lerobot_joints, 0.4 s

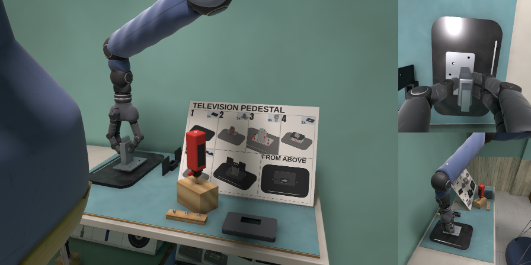R joints 89 7 -111 69 -69 7 77, 874 71 914, 0 2 -100, 22 97 2, 18, tips 0 -20 176, 15 20 177, -15 20 177. Torso joints 830. Base. Camera -116 -339 1290, 95 13 -29, 13 -99 -1
{"j1.pos": 89.4, "j2.pos": 6.5, "j3.pos": -111.1, "j4.pos": 69.0, "j5.pos": -68.9, "j6.pos": 7.1, "j7.pos": 76.7, "grip.pos": 12, "thumb_x.pos": 0.0, "thumb_y.pos": -19.9, "thumb_z.pos": 175.6, "index_x.pos": 15.2, "index_y.pos": 20.5, "index_z.pos": 177.2, "middle_x.pos": -15.2, "middle_y.pos": 20.4, "middle_z.pos": 177.2, "t1.pos": 830.1, "forward.pos": 0.0, "left.pos": 0.0, "turn_left.pos": 0.0}

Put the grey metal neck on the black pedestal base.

{"j1.pos": 88.7, "j2.pos": 6.2, "j3.pos": -111.3, "j4.pos": 68.3, "j5.pos": -68.5, "j6.pos": 6.6, "j7.pos": 76.4, "grip.pos": 2, "thumb_x.pos": 0.0, "thumb_y.pos": 2.4, "thumb_z.pos": 165.5, "index_x.pos": 15.2, "index_y.pos": 2.6, "index_z.pos": 170.3, "middle_x.pos": -15.2, "middle_y.pos": 2.5, "middle_z.pos": 170.3, "t1.pos": 830.2, "forward.pos": 0.1, "left.pos": 0.0, "turn_left.pos": 0.0}
